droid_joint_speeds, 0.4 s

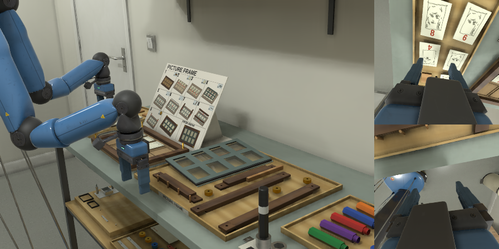R joints 26 9 104 0 -113 -48, 442 -394 941, 0 0 -100, 36 -93 0, 94. L joints 37 8 101 0 -110 -8, 402 454 918, 0 -1 -100, 48 -88 1, 66. Torso joints 761. Base. Camera 365 -1520 1470, 19 93 -31, 97 -22 -5

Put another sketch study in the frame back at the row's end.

[0.00, 0.00, 0.00, 0.00, 0.00, 0.00, 0.00, 0.11, 0.01, -0.17, 0.00, 0.18, -0.07, 0.30, 0.000, 0.000, 0.000, 0.000]
